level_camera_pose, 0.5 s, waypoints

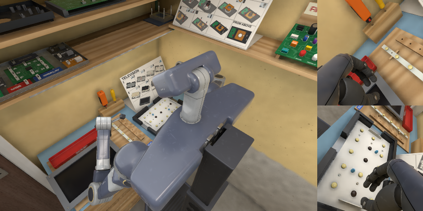R 96 909 981, 7 99 8, -74 11 -66, 18, tips 15 31 124, 24 63 126, 6 64 125, -10 40 67, -22 39 59. L -303 855 598, 4 100 -4, 54 -5 -84, 18, tips 15 -30 125, 24 -63 125, 6 -63 125, -10 -40 66, -21 -39 59. Base. Camera 1828, 0 72 69, 100 1 0
R524727495507599508426511434018t500500500i500500500m500500500r500500500l500500500 L424714399504600496554495416018t500500500i500500500m500500500r500500500l500500500 B500500500

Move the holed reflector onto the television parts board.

R528734499508599510435513425017t500500499 L453720423497600493491493401018m500500501
